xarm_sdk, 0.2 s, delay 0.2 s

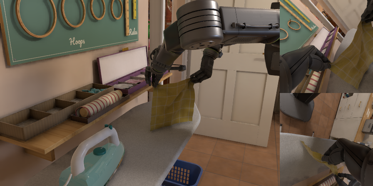R 391 5 1095, 72 6 -69, -55 66 -51, 0, tips 13 36 105, 14 43 105, 4 43 106, -10 36 101, -23 39 91. L 514 143 1095, 24 -21 -95, -59 75 -31, 0, tips 12 -35 105, 16 -44 106, 5 -41 107, -11 -38 102, -23 -40 92. Base. Camera 79 1016 1366, 48 -82 -30, -86 -50 0
right.set_servo_cartesian([390.7, 4.8, 1095.5, -143.6, 30.6, -119.5])
right.set_gripper_position(0)
right.move_thumb(13.0, 35.9, 104.8)
right.move_index(14.1, 43.0, 105.5)
right.move_middle(4.3, 42.5, 106.4)
right.move_ring(-9.7, 36.4, 100.9)
right.move_little(-22.7, 39.5, 91.2)
left.set_servo_cartesian([514.2, 142.9, 1094.6, -161.6, 3.4, -140.7])
left.set_gripper_position(0)
left.move_thumb(11.7, -35.3, 105.0)
left.move_index(16.4, -44.4, 106.1)
left.move_middle(5.1, -40.8, 106.6)
left.move_ring(-10.5, -38.0, 101.8)
left.move_little(-22.9, -39.7, 91.9)
base.move(0.0, 0.0, 0.0)

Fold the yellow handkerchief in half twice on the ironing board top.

right.set_servo_cartesian([379.4, 18.9, 1107.2, -154.1, 33.2, -138.2])
right.move_thumb(15.2, 59.0, 93.9)
right.move_index(16.6, 29.1, 99.7)
right.move_middle(4.3, 34.9, 102.3)
right.move_ring(-9.6, 36.2, 100.8)
right.move_little(-23.0, 40.0, 91.2)
left.set_servo_cartesian([533.8, 127.8, 1107.3, -167.4, 2.3, -149.7])
left.set_gripper_position(4)
left.move_thumb(15.4, -58.5, 94.7)
left.move_index(16.0, -30.4, 100.5)
left.move_middle(3.9, -33.3, 102.2)
left.move_ring(-10.5, -38.4, 102.1)
left.move_little(-22.9, -40.4, 91.9)
base.move(-0.1, 0.0, 0.0)
